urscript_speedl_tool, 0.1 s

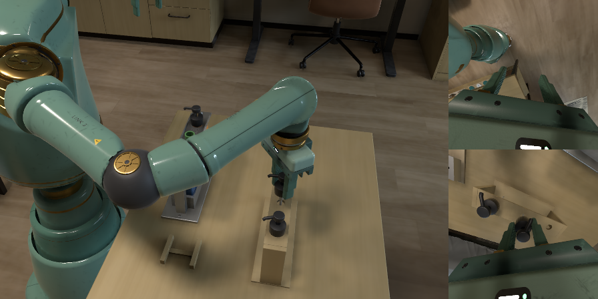R 116 605 584, 1 100 0, -42 0 91, 31. L -223 483 1184, -9 99 9, 71 0 70, 68. Base. Camera 776, 0 66 75, 100 0 0

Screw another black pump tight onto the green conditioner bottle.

speedl(in_tool([0.006, 0.001, -0.041, 0.00, 0.00, 0.00]), a=5) # right
rq_move(207) # right
speedl(in_tool([0.000, 0.000, 0.000, 0.00, 0.00, 0.00]), a=5) # left
rq_move(97) # left
set_base([0.000, 0.000, 0.00])
